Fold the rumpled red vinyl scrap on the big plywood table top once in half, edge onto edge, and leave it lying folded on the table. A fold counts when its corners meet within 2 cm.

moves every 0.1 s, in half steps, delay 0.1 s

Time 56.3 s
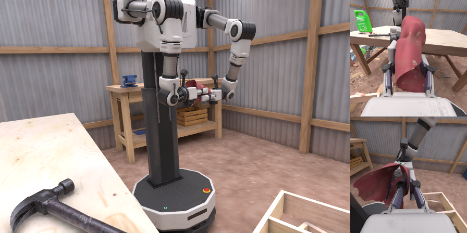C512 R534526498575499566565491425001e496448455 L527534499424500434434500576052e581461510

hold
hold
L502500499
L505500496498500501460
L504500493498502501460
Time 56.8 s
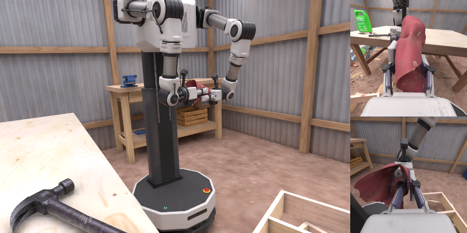C512 R534526498575500566565491425001e496448455 L527534499424500434434500576052e581461511

L502500493500500500460
L501498496499500498472
hold
hold
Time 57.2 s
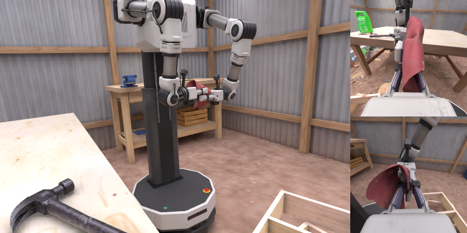C512 R534526499575499566565491425002e496449455 L529534497424499435435500576008e582460511

hold
hold
L499502504503500497500
L502506506507500494500
L504508507508500492500
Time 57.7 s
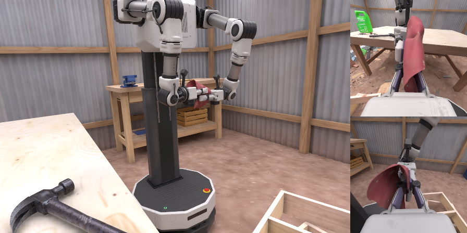C512 R534526499575499566565491425002e496449455 L529534497424501435435500576008e582460511

L508510506509500489500
L512512505511500487500
L512512507510500485500
L511510509511500487500
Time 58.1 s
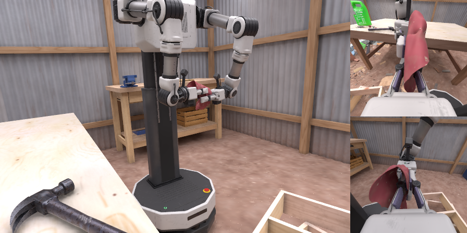C512 R534526498575499566565491425002e496449455 L531536498425511435435500576007e584457510

L508508508509500489500
L504506505
L499502502501500498500
hold
